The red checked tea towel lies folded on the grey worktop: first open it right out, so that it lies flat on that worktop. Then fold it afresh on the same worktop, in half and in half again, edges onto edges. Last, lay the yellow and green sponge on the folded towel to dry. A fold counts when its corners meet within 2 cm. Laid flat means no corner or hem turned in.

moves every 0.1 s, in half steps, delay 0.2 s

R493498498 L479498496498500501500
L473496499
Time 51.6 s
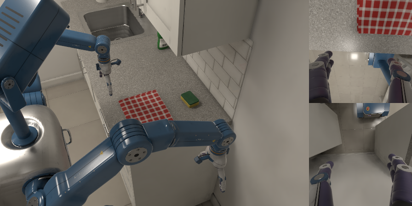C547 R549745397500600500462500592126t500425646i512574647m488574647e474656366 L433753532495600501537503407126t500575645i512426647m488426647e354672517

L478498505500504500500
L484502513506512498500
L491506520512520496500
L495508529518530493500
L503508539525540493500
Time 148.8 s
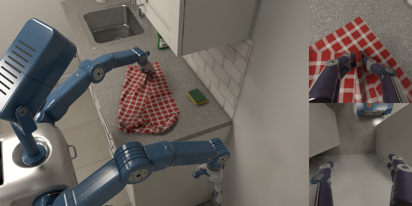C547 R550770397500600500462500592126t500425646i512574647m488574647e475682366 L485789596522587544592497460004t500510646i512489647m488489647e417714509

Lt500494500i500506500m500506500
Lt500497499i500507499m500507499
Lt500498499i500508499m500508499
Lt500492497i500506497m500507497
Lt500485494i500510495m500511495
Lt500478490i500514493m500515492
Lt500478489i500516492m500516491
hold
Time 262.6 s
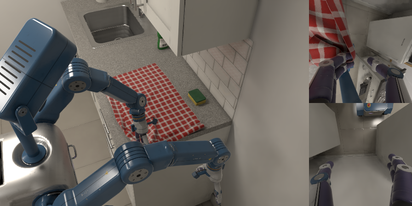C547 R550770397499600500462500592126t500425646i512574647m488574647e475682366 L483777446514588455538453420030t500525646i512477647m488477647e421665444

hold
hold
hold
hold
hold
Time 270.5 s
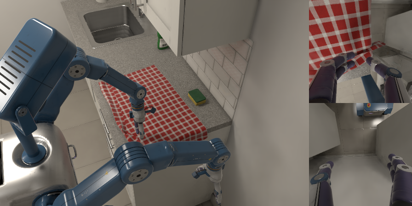C547 R550770397499600500462500592126t500425646i512574647m488574647e475682366 L477779471504597476525476406026t500522646i512479647m488479646e417664460

hold
L497492518503494500500t500512500i500488500m500488500
L497486541505488503500t500524500i500476500m500476500
L494480569508480504500t500534500i500466500m500468501
L492478589511474504500t500537499i500466500m500466500
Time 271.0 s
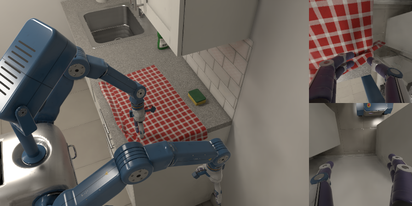C547 R550770397499600500462500592126t500425646i512574647m488574647e475682366 L477778474505597478528477407044t500532646i512470647m488470647e416664463

L489478601514472504500t500532499i500470500m500470500
L489482604515472506500t500518500
L489484604515472506500i500489499m500488499
L489488604515472503500t500504499i500494499m500494499
L489492604515472503500t500504499
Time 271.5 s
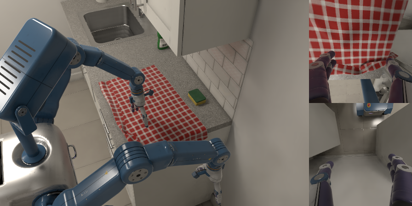C547 R550770397500600500462500592126t500425646i512574647m488574647e475682366 L476774499505599488550487414125t500572646i512430647m488430647e408666480

L489494604515472503500t500503499m500498500
L490496603517472502500t500501500m500499500
L490500606517472499500
L489506607519472498500
L489512607519474498500
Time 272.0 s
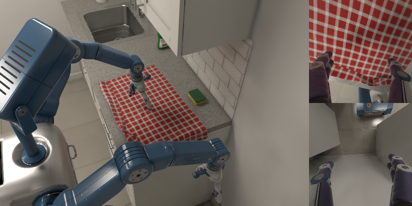C547 R550770397500600500462500592126t500425646i512574647m488574647e475682366 L475773525505600501569497428126t500575645i512426646m488426647e404673493

L491518610519474498500
L491522607517474496500
L490526603517474496500
L491528597516476495500
L492532586512478496500
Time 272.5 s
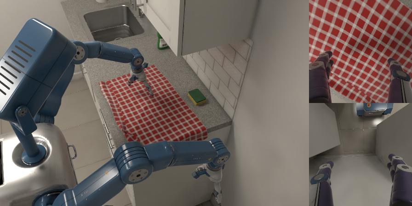C547 R550770397500600500462500592126t500425646i512574647m488574647e475682366 L474778553506599515584503445126t500575646i512426646m488426647e405683502

L492538576506480495500
L493542555505486496500
L492542535503490497500
L491534515
L490522500
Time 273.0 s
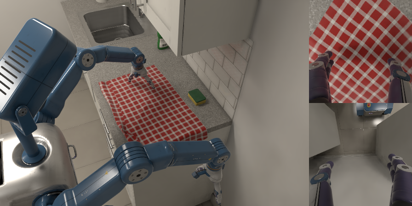C547 R550770398500600500462500592126t500425646i512574647m488574647e475682366 L474788570507598521591503458126t500575646i512426646m488426647e411697507

L489508496
L489500496
hold
hold
L491498508503500500500
